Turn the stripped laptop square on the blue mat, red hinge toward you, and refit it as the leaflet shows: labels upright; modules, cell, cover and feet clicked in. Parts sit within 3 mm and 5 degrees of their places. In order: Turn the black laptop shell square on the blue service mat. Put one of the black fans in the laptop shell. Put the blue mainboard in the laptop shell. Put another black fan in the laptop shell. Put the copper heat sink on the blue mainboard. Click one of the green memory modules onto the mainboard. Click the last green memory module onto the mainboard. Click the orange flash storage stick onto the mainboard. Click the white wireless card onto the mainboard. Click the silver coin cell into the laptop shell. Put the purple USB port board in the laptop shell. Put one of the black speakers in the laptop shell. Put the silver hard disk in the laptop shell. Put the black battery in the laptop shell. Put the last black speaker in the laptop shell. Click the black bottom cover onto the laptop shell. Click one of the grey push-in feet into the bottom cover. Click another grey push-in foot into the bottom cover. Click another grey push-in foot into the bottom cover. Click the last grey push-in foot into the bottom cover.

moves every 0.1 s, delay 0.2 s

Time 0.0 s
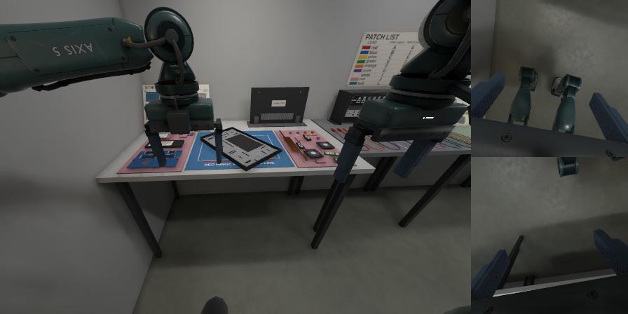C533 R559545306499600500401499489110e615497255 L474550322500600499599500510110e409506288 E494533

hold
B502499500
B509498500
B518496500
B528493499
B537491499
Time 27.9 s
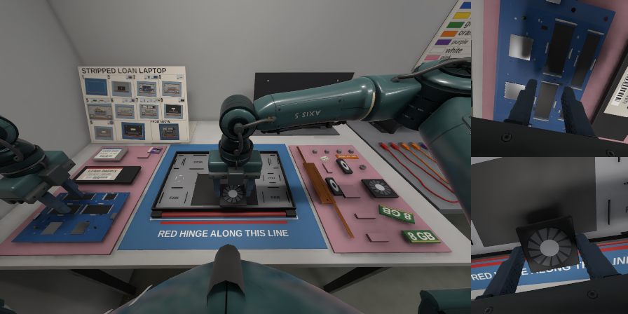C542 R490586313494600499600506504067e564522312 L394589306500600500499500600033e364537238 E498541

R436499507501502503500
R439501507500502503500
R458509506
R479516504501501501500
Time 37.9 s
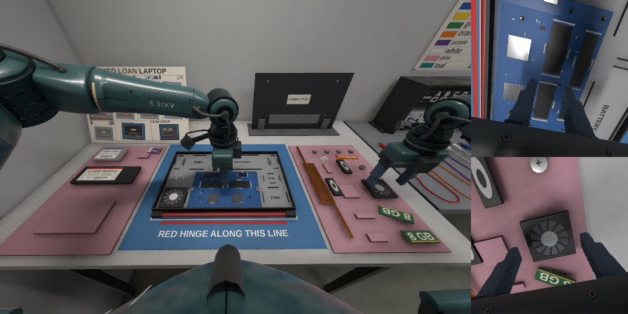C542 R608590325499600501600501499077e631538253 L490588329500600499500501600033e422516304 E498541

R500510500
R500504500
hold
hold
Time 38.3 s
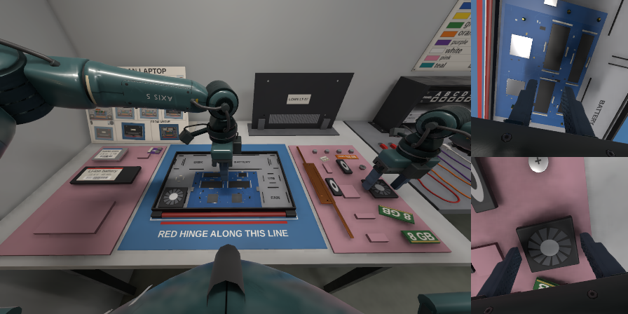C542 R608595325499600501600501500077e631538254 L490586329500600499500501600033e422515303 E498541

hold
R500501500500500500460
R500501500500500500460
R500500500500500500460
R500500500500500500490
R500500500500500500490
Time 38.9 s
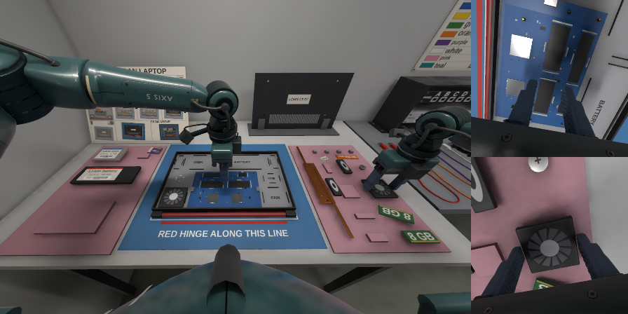C542 R608596325499600501600501500068e631538254 L490586329499600499500501600033e422515303 E498541

R500500500500500500490
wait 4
R498486500 L487499500
R491475499 L472498500
R471477498500500499500e498492509 L456498500e463497485
R453487496e495490517 L447498500e456498480
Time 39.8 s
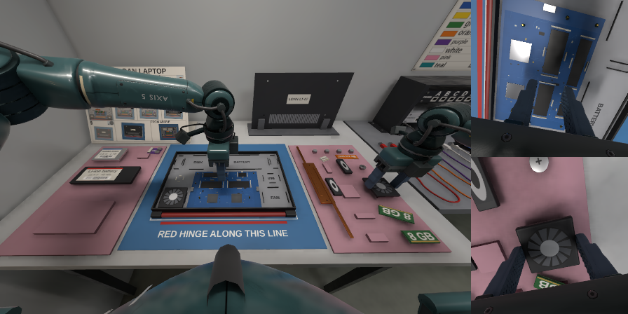C542 R607592325499600501600501500067e631538254 L486585329499600499500501600033e420515303 E498541

R443493495500500498500e492489524 L442497501e452501475
R440498494500500498500 L441497500e455504473
R439500494500500498500 L440497500e457505470
R439500494499500499500 L441497500e461507469
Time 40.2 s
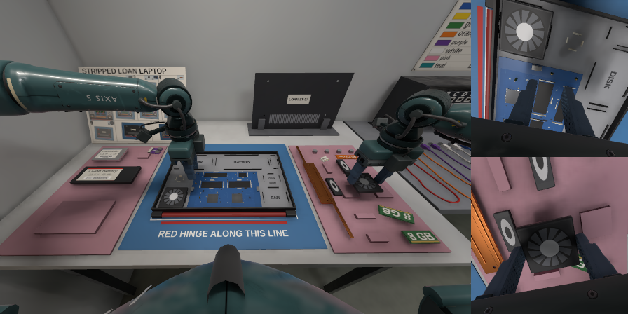C542 R587587324502600501600498500067e630534260 L464584329500600500500500600033e403514295 E498541

R438499494499500499500 L441497500e464509468
R439499495500500499500 L441497501e468509467
R439499495500500498500 L440497500e472510467
R439500494500500498500 L441497500e475512468
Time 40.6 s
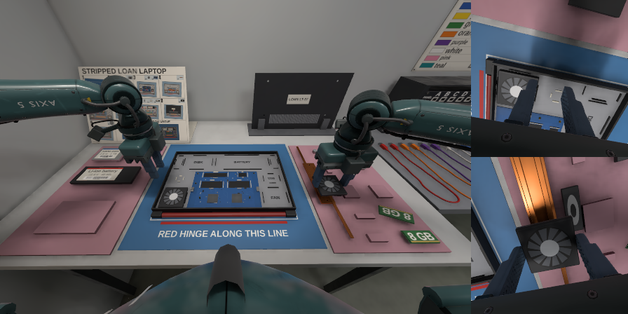C542 R561587321505600500600495500067e622529276 L439583329500600500500500600033e385518281 E498541

R440500494 L443497500e479511470
R444501495500500499500 L445498500e484509474
R463509497 L458498500
R482516498 L471498501
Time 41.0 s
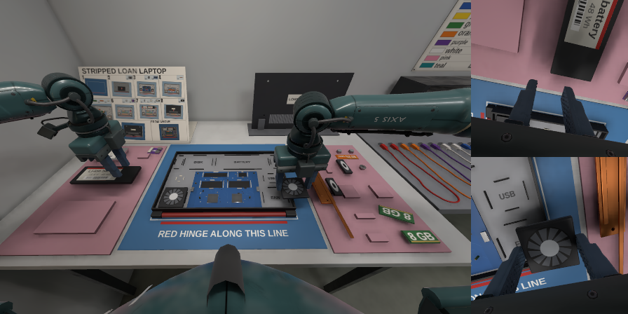C542 R535587318508600500600492500067e605524295 L414582328500600499500501600033e374522268 E498541

R495513500 L486498501500500500500
L494499500
R500501500
hold
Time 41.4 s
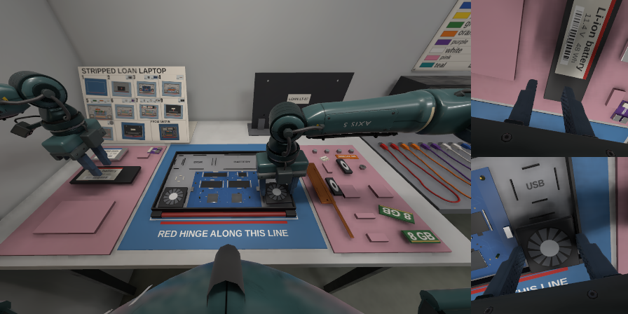C542 R527591318508600500600492500067e595525302 L403581328501600499500501600033e371525262 E498541

hold
hold
R500501501
R500503501
R500506501
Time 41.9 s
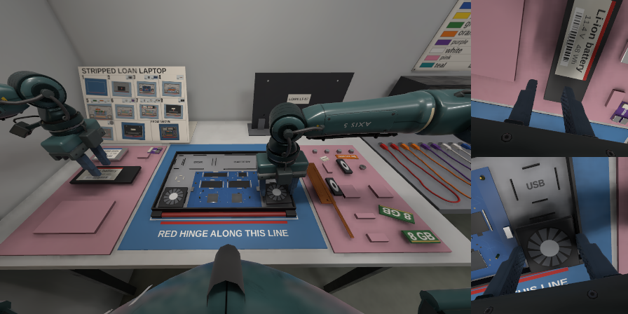C542 R527591318508600500600492500067e595525302 L403581328500600499500501600033e371525261 E498541

R500508500
R500507500501499500500
R501506500
hold
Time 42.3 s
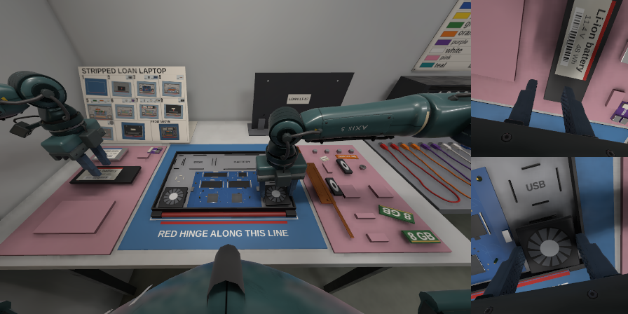C542 R527594318508600500600492500067e595526302 L403581328500600499500501600033e371525261 E498541

R500502500
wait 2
R500500500
R500500500500501500510
R500500500500501500504
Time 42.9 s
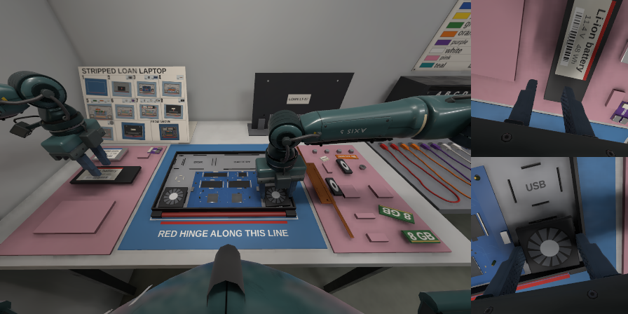C542 R527595318508600501600492501067e595527303 L403581328500600499500501600033e371525262 E498541

hold
hold
R499500500
hold
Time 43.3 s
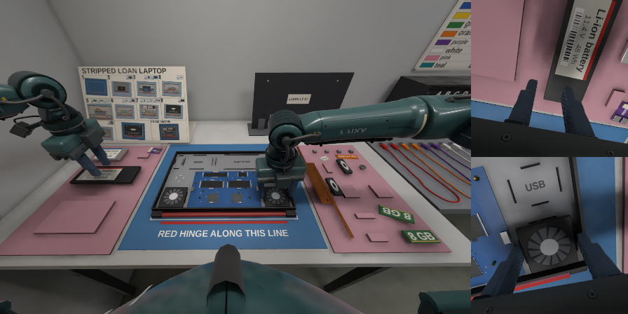C542 R527595318508600500600492500071e595527303 L403581328500600499500501600033e371525261 E498541

hold
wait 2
R501485500500498500500
R502472501500496500497
R506473503500486500500
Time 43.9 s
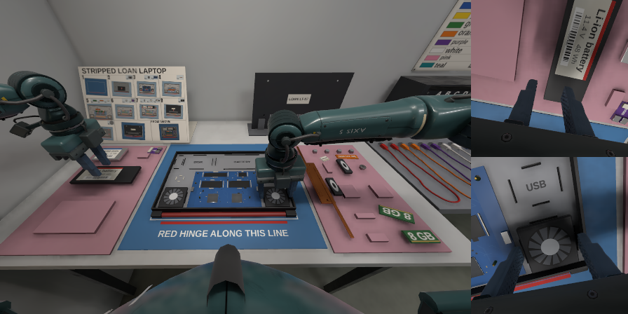C542 R527595318508600500600492500071e595527303 L403581328500600499500501600033e371525261 E498541

R510483505499476500500
R512492506500470500500
R514498506500467500496
R514501506500466500500
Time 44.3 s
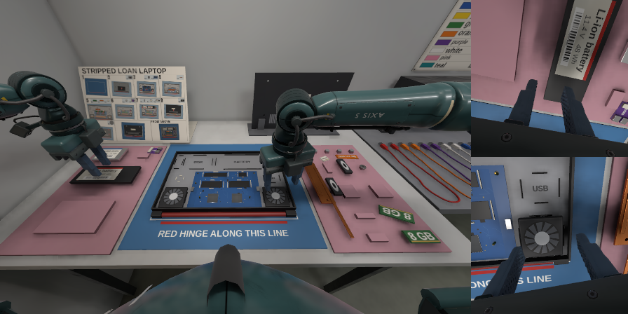C542 R530585319508600502596492525068e598523300 L403581328500600499500501600033e371525261 E498541

R513501506500466500500
R513500506500466500500e513502490
R513500506500466500496e513501489
R514500506500466500500
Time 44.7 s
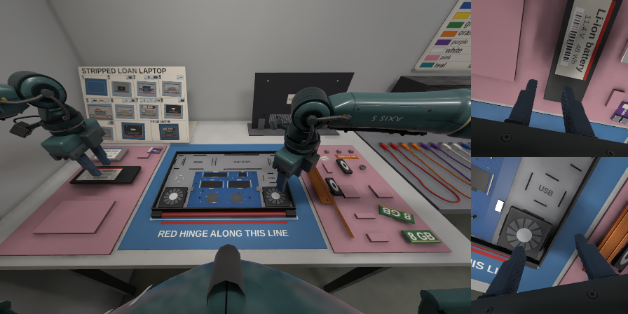C542 R536585322505600506572492569064e604525296 L403581328500600499500501600033e371525261 E498541

R514500506500466500500
R513500506500465500500
R513500506500465500495
R513500505500466499500
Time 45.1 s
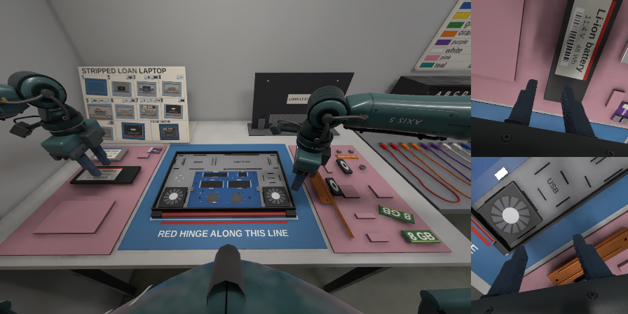C542 R542585325501600509524491597060e611528290 L403581328500600499500501600033e371525261 E498541

R514500505499466499500
R514500505499466498500e507501492
R514501505499466498496e507501492
R513500505499466498500e506500493
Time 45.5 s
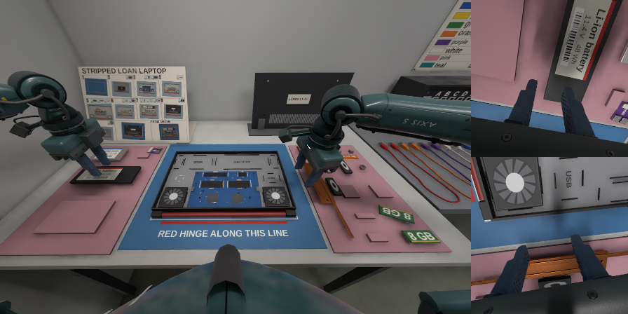C542 R548585327498600508480492598055e614529287 L403581328500600499500501600033e371525261 E498541

R514500505498466498500
R514500505498465498500
R514501505498465499495
R514500505499466499500
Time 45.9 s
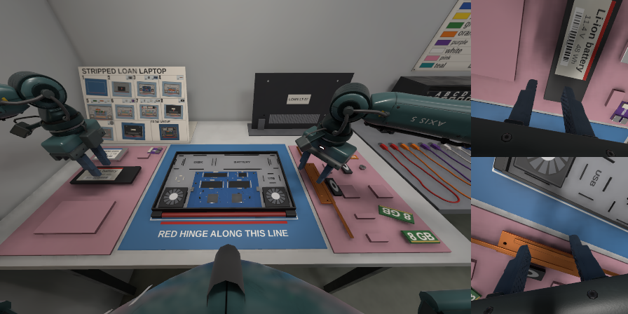C542 R554585329497600505435494576051e617530284 L403581328500600499500501600033e371525262 E498541

R514500505499467498500
R514500505499466498500
R514500505498467498497
R511500504499474498500
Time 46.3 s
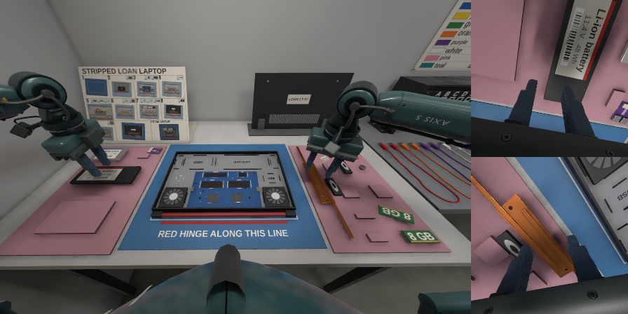C542 R559585331498600502406497535046e618532282 L403581328500600499500501600033e371525262 E498541

R507500503499482499500
R504500501500491500500
R502500500500496500500
hold
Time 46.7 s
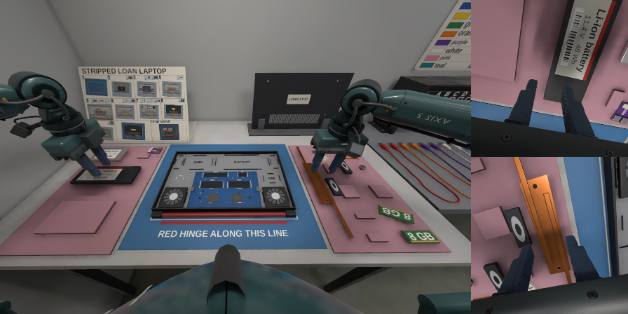C542 R564585333499600500400499501043e619533281 L403581328500600499500501600033e371525261 E498541

hold
R499507500e499498501
R499514500
R499518500
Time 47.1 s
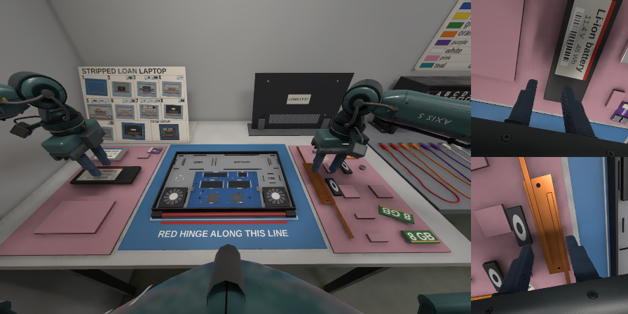C542 R564585333499600500400499500043e619533281 L403581328500600499500501600033e371525261 E498541

R499520500
R499519500
R499516500
R500510500
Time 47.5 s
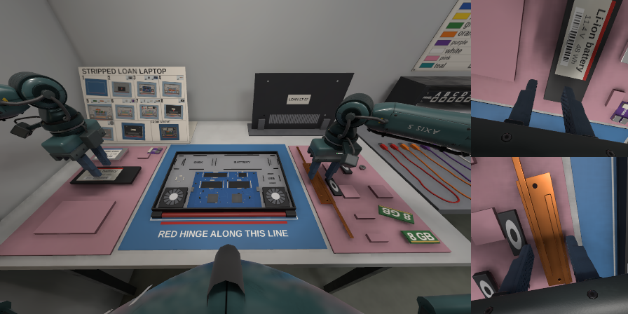C542 R563593333499600500400499500043e619534282 L403581328500600499500501600033e371525261 E498541

hold
R500501500
hold
hold
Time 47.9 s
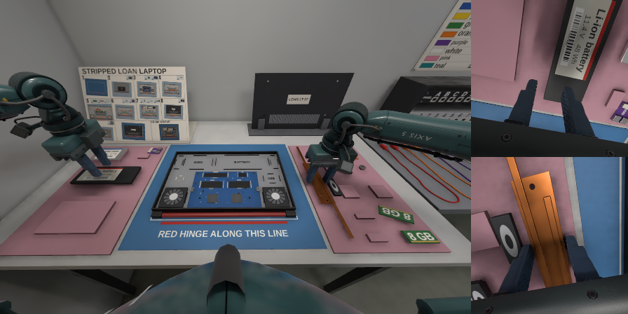C542 R563597333499600500400499500043e619536282 L403581328500600499500501600033e371525261 E498541

R500500500500501500460
R500500500500501499460
R500500500500500499460
R500500500500500500490
R500500500500500500490
R500500500500500500490
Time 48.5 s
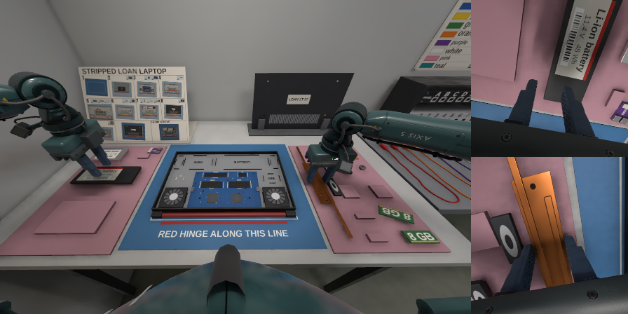C542 R563597333500600500400500501039e619536282 L403581328500600499500501600033e371525261 E498541

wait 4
R498486500500501500500
R492474498500505500500
R474477494500516500500
R457488491500526500500e481489522
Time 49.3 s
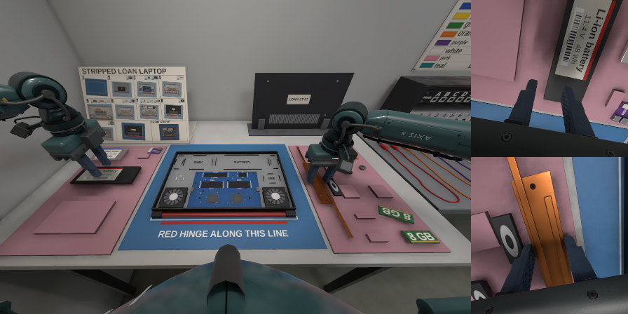C542 R563595333500600500400500501039e619535282 L403581328500600499500501600033e371525261 E498541

R448495489500531500500
R445498488500533500500
R446500487500534501500
R446500488500534501500
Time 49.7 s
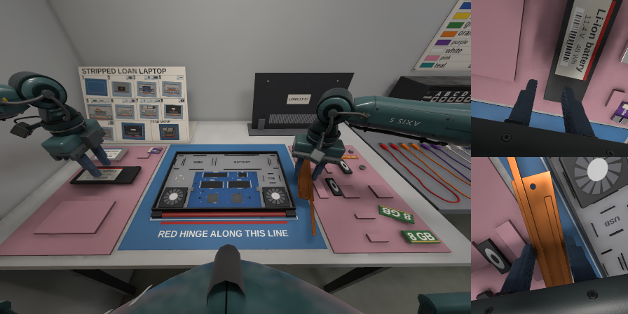C542 R544588329500600500408500539039e608530293 L403581328500600499500501600033e371525261 E498541

R446499488500534501500e460491526
R445499488500535500500
R446499488500534500500
R445500488500534501500
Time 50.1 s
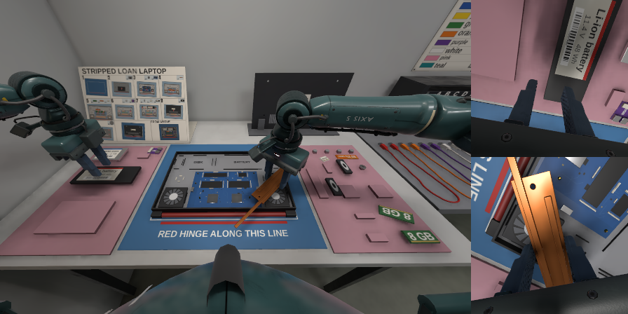C542 R521588323500600500438500579039e591527305 L403581328500600499500501600033e371525261 E498541

R446500488501534501500
R449501489501532500500
R465508492500522500500e465499507
R482515496500512501500e483502503
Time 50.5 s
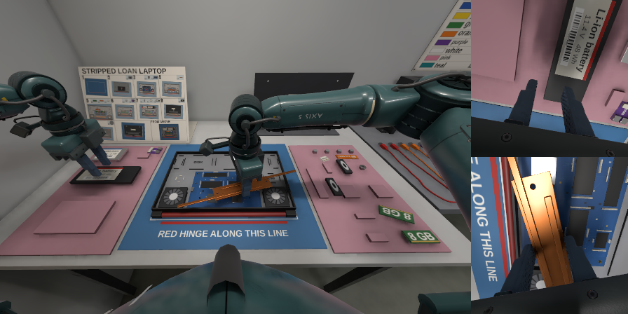C542 R500588319500600499478500598039e575526311 L403581328500600499500501600033e371525261 E498541

R495512499e496503501
R499505500e498504501
R500501500e501501500
hold
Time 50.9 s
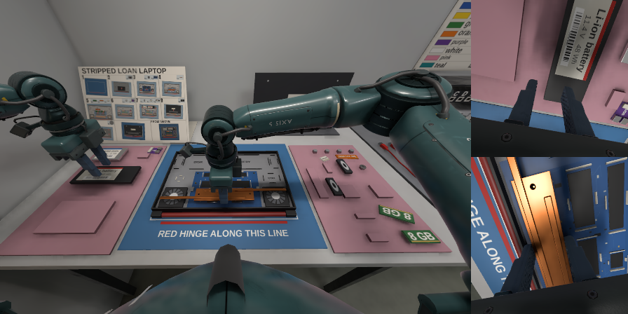C542 R490593316499600500500500600039e565526313 L403581328500600499500501600033e371525261 E498541

hold
hold
R500501500
R500502500
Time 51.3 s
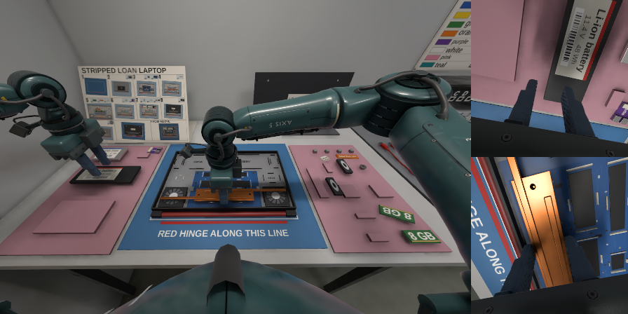C542 R490593316499600500500500600039e565526313 L403581328500600499500501600033e371525261 E498541

R500504500
R500506500
R500506500
R500504500
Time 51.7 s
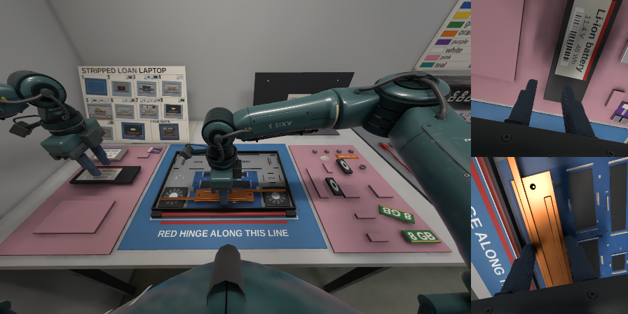C542 R490594316499600500500500600039e565527313 L403581328500600499500501600033e371525261 E498541

R500502500
R500501500
hold
hold
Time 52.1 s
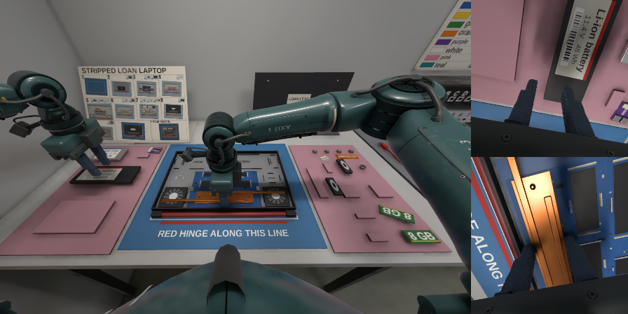C542 R490596316499600500500500600039e565528313 L403581328500600499500501600033e371525261 E498541

R500501500500500500510
R500501500500500500505
hold
hold
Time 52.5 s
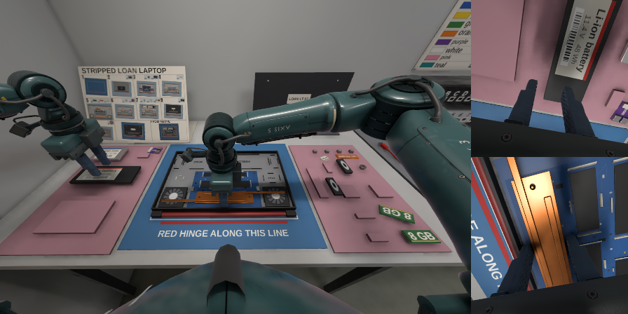C542 R490596316499600500500500600047e565528313 L403581328500600499500501600033e371525261 E498541

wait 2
R502485500
R507471499
R523471495
R542481490500501500500
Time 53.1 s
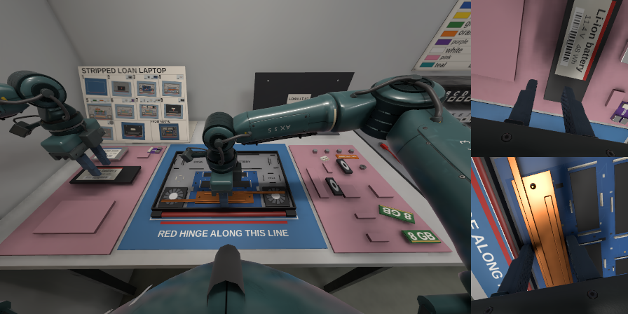C542 R491594316499600500500500600044e565527313 L403581328500600499500501600033e371525261 E498541

R556491487
R562498486499501500497
R564502485499501499497
R564503485e559504464
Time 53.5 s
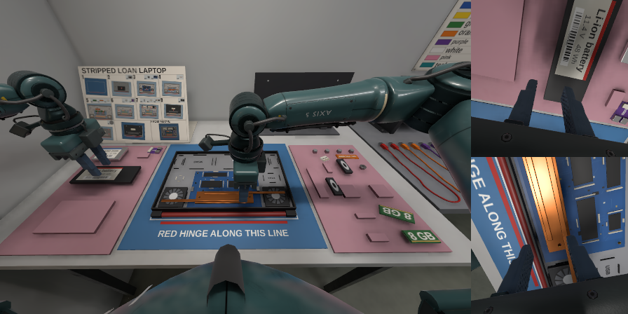C542 R510585312499600500501500600044e589523305 L403581328501600499500501600033e371525261 E498541

R565503485e558506456
R564503485e556512449
R563503485e552516442
R564502485500501500500e545517434
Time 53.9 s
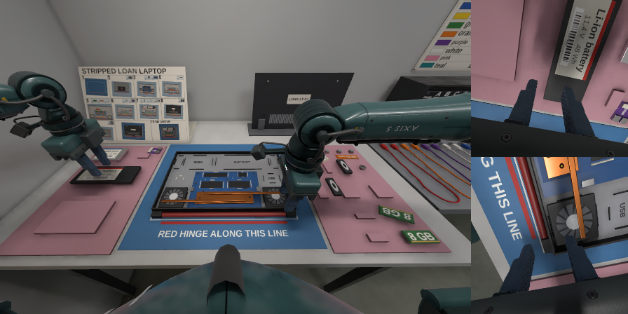C542 R534586307499600500501500600041e608525293 L403581328501600499500501600033e371525261 E498541

R564502486
R564503486
R565503485499501499500
R565503485499501499497
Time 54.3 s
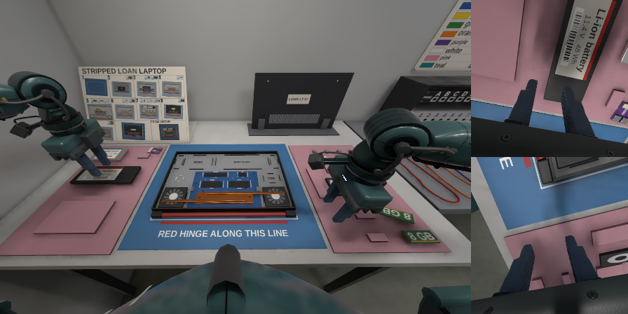C542 R560587301498600501502499600041e628533265 L403581328501600499500501600033e371525261 E498541

R565502485
R562502486e497520444
R550502489
R535502492500501499500
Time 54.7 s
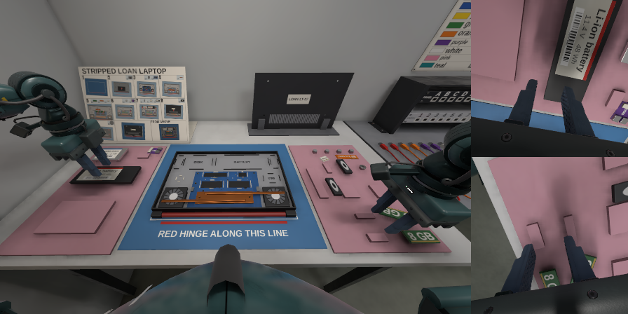C542 R587588294498600500503500600038e633542235 L403581328501600499500501600033e371525261 E498541

R519501496
R507501499
hold
R501500500
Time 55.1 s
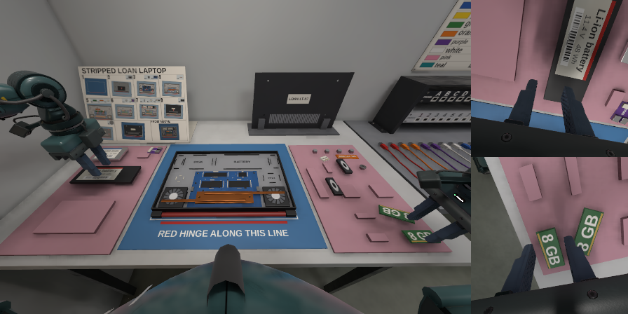C542 R603588291499600501504499600038e631547222 L403581328500600499500501600033e371525262 E498541

hold
hold
R500509499500498500500
R500518498500496500500
